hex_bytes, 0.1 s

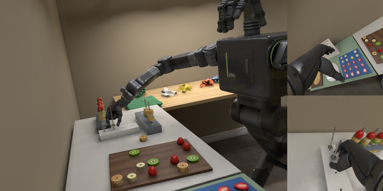R -217 413 1167, -16 91 -38, -94 -3 33, 22, tips 15 21 125, 15 73 125, 6 43 74, -10 40 66, -21 39 59. L 232 -4 560, 0 100 0, 93 0 36, 96, tips 15 12 123, 21 -106 124, 4 -106 125, -13 -107 122, -28 -104 102. Base. Camera 480, -3 23 97, 99 13 0

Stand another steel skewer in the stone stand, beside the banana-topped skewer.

800800800800800800E357FF84F8008017B9800800800800800800800800800800800800800800800800000800800800800800800800800800800800800800800800800800800
